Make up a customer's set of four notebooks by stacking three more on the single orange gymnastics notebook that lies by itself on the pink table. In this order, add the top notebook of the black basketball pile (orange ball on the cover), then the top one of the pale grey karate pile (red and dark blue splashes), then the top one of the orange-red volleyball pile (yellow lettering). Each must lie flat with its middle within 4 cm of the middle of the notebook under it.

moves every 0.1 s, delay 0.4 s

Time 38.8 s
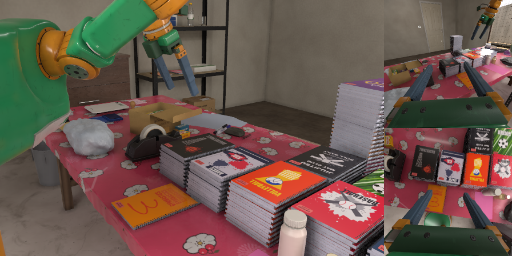C518 R497536439533590528564500423080e490485373 L392539475598507520520496402080e326555417

hold
R500498499 L500498499
R500491499e500491500 L500492499e500491500
R500483500e500482500 L499484500e501482500
R499478500e500478500 L499478500e500478500
R499474499e499478500 L500473499e498478502
R500476499e499479500 L500476499e499479501
R500480500e500481500 L499480499e500480500
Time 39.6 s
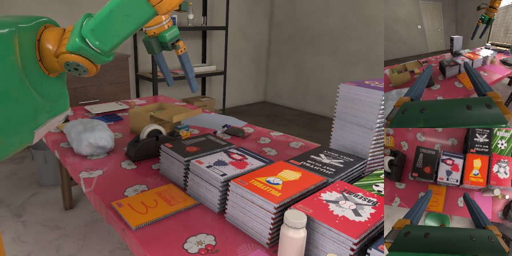C518 R497533439533590528564500423080e490484373 L392536475598507520520496402080e326553417

R500482500e500481500 L500481500e501481500
R499481499e500480500 L500481500e501481500
R499481499e500481500 L500482499e501480499
R500486499e501482500 L499487499e502482497
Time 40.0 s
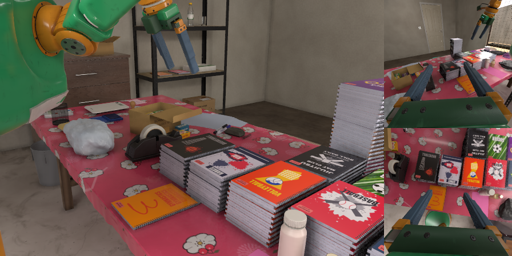C518 R497523439533590528564500423080e489474373 L392526475598508520520496402080e326543417

L499494499
L500499499
R499500500
hold
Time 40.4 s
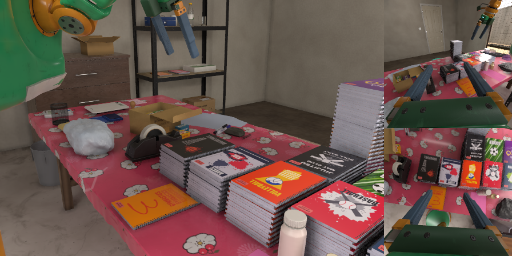C518 R497514439533590528564500423080e490465373 L392518475598507520520497402080e326535417

hold
hold
R498500501500499501500
R494503506501497503500
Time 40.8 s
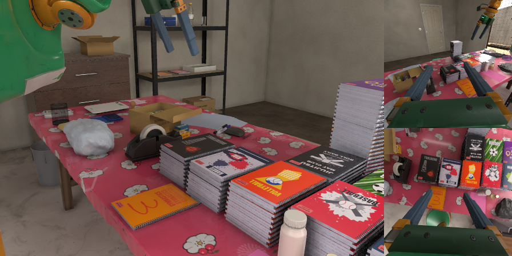C518 R497514439533590528564500423080e490463373 L392517475598507520520496402080e326532416

R487507513502494507500
R480510520503491511500e510506511
R473512526504488515500e512508514
R465513530506486518500e514512517
R459512534508485522500e516517520
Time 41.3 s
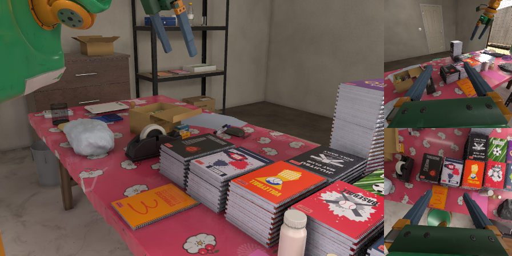C518 R495515441529591530566503425080e491463374 L392517475598507520520496402080e326532417

R452510537510485526500e517523522
R449507538512487529500e515528523
R449504539513490531500e513534524
R451500541515494533500e510540524
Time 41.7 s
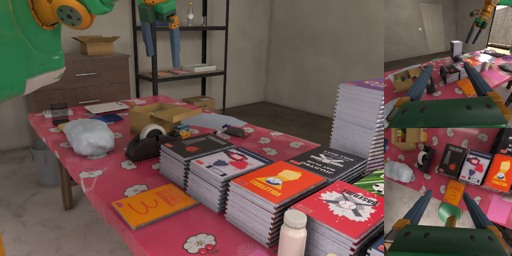C518 R482521453501592539576525440080e496467380 L392517475598508520520496402080e326532416

R457498542515500535500
R467500542515506535500
R479505542513513534500
R492513541511519531500
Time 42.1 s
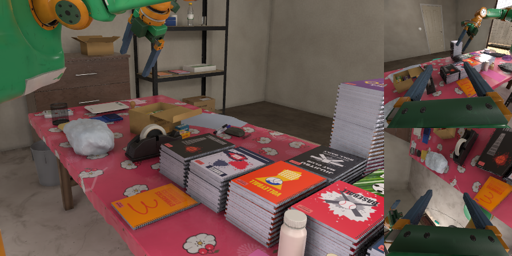C518 R461525471455574549565565460080e503479391 L392517475598508520520496402080e326532416

R503523537509524526500
R511534531505529521500
R516546523501532515500
R518558512496533510500e463543490
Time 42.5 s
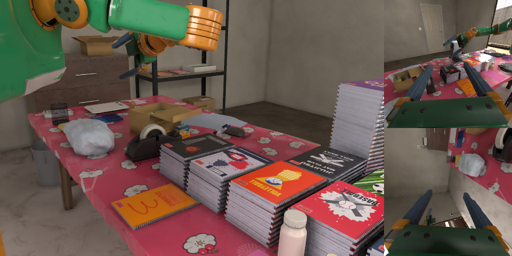C518 R448527490434533567519594473080e504500400 L392517475598508520520496402080e326532416

R518565501492533506500e459537488
R521562494489533502500e459529489
R528551491490533498500e459523492
R534540487490533495500e460518495
